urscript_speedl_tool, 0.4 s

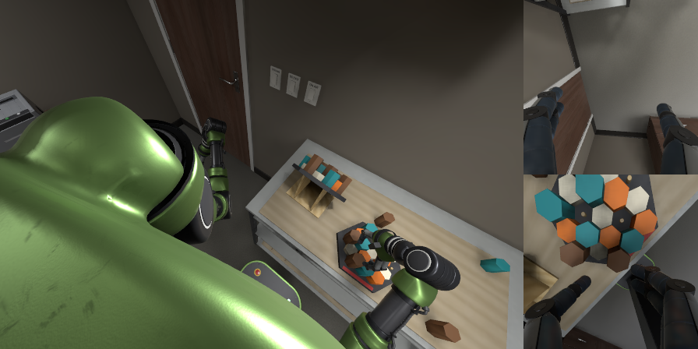R 366 680 113, -5 100 0, 8 0 -100, 55, tips 0 -37 145, 12 36 147, -12 36 147. L -265 762 594, -6 97 23, -75 11 -66, 126, tips 0 75 145, 12 -74 147, -12 -74 147. Base. Camera 849, 0 84 54, 100 0 0

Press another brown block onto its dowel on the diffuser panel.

speedl(in_tool([-0.003, -0.004, 0.000, 0.00, 0.00, 0.00]), a=5) # right
rq_move(142) # right
set_thumb([0.000, 0.000, 0.000]) # right
set_index([0.000, 0.000, 0.000]) # right
set_middle([0.000, 0.000, 0.000]) # right
speedl(in_tool([-0.004, 0.000, 0.004, 0.00, 0.00, 0.00]), a=5) # left
rq_move(0) # left
set_thumb([0.000, 0.000, 0.000]) # left
set_index([0.000, 0.000, 0.000]) # left
set_middle([0.000, 0.000, 0.000]) # left
set_base([-0.004, -0.042, 0.000])
